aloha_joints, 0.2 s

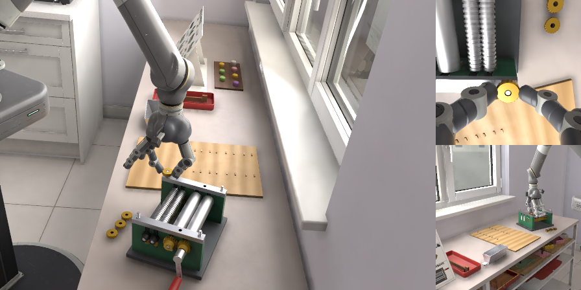R joints -68 42 -47 116 33 50 152, 479 236 149, 0 0 -100, -99 -12 0, 24, tips 0 -25 176, 30 104 173, 0 22 178, -30 94 177. Torso joints 779. Base. Camera 961 -597 858, -32 78 -54, 89 44 10
[-1.190, 0.726, -0.822, 2.026, 0.574, 0.866, 2.654, 0.16, 0.000, -0.025, 0.176, 0.030, 0.104, 0.173, 0.000, 0.022, 0.178, -0.030, 0.094, 0.177, 0.779, 0.000, 0.000, 0.000]

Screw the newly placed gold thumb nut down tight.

[-1.182, 0.720, -0.814, 2.026, 0.564, 0.862, 2.626, 0.19, 0.000, -0.028, 0.176, 0.030, 0.100, 0.176, 0.000, 0.025, 0.178, -0.030, 0.094, 0.177, 0.779, 0.000, 0.000, 0.000]
